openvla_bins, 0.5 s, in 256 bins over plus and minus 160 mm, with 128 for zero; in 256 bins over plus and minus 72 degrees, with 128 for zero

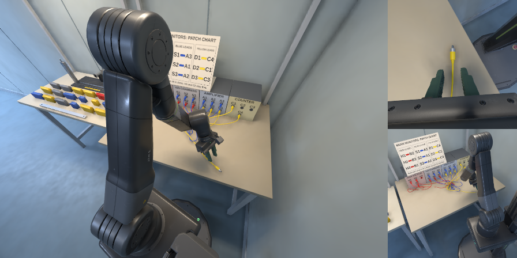R 92 137 674, 30 80 52, -67 57 -47, 30. Base. Head -57 50. Camera 1531, 0 -64 -77

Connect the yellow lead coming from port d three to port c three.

139 146 129 128 129 129 70 128 128 128 128 128
